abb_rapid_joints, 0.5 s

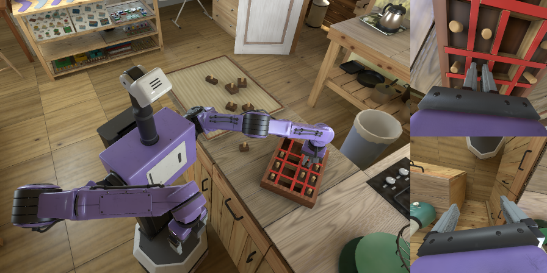R joints 170 31 41 106 4 -107 77, 392 -161 336, 0 0 -100, 0 100 0, 94. L joints 119 0 -51 78 71 -76 65, 518 515 68, 0 -1 -100, -98 -19 0, 14. Torso joints 760. Base. Camera 600 -337 1067, -42 50 -75, 77 64 0
T_ROB_R: MoveAbsJ [169.9,31.1,41.1,105.8,4.0,-106.5,76.9], vmax, fine, tool0;
T_ROB_R: g_MoveTo 94.0;
T_ROB_L: MoveAbsJ [119.0,-0.5,-51.1,78.2,70.9,-75.9,64.6], vmax, fine, tool0;
T_ROB_L: g_MoveTo 13.5;
Set_torso [760.4];
Set_base [0.0,0.0,0.0];

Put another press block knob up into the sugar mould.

T_ROB_L: MoveAbsJ [119.0,-0.4,-51.1,78.1,70.9,-75.9,64.7], vmax, fine, tool0;
T_ROB_L: g_MoveTo 33.5;
